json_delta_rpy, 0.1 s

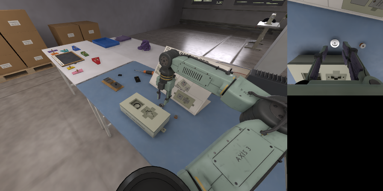R 699 0 70, 0 0 -100, -51 -86 0, 44. Base. Head 12 42. Camera 238 17 504, 72 16 -67, 21 -98 0

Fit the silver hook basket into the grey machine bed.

{"arm": {"position": {"x": 0.1, "y": 0.2, "z": -2.4}}}
